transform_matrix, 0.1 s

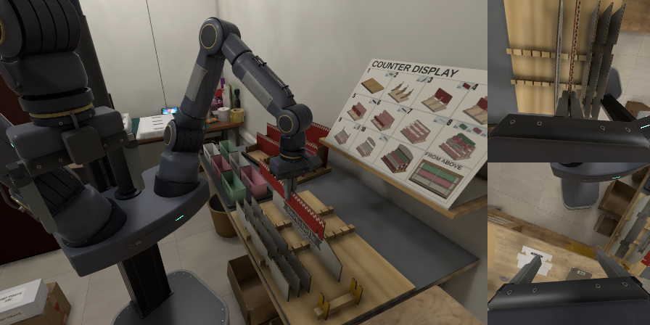R 407 -181 378, 0 0 -100, 0 100 0, 110. L 457 263 162, 0 0 -100, -45 -89 0, 3. Base. Camera 759 -250 585, -60 64 -47, 75 67 -4
right matrix: -1.000 0.001 -0.003 0.407 0.001 1.000 0.001 -0.181 0.003 0.001 -1.000 0.378; gripper: 0.110
left matrix: 0.893 -0.449 -0.001 0.457 -0.449 -0.893 -0.003 0.263 0.001 0.003 -1.000 0.162; gripper: 0.003
base: 0.000 0.000 0.000

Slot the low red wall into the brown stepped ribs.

right matrix: -1.000 0.001 -0.001 0.407 0.001 1.000 0.001 -0.181 0.001 0.001 -1.000 0.378
left matrix: 0.899 -0.438 -0.001 0.432 -0.438 -0.899 -0.003 0.307 0.000 0.003 -1.000 0.188; gripper: 0.000
